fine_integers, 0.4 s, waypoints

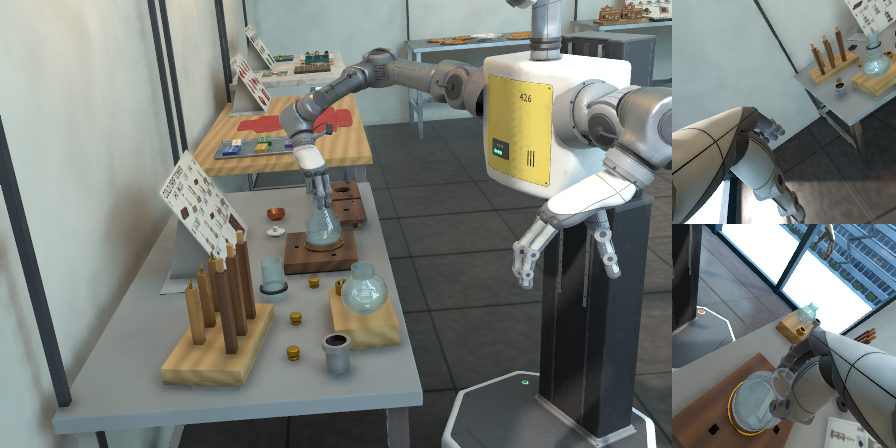R 441 -401 161, -1 0 -100, 12 99 0, 40, tips 14 22 134, 26 77 135, 6 78 135, -11 46 60. L 442 519 316, 0 0 -100, -92 39 0, 104, tips 9 10 133, 25 -112 135, 6 -113 135, -11 -113 131. Base. Camera 1052 1176 727, -36 -87 -35, -91 41 -7
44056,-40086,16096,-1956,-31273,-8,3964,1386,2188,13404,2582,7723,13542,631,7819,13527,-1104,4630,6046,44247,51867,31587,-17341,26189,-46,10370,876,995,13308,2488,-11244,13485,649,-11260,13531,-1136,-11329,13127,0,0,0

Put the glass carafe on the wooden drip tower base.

44116,-39976,15951,-1954,-31276,-8,2464,1386,5089,12604,2367,6276,13125,651,6358,13009,-1102,4600,6023,44253,51872,31585,-17341,26190,-53,10370,877,988,13310,2491,-11248,13484,651,-11252,13532,-1137,-11329,13126,1,1,1
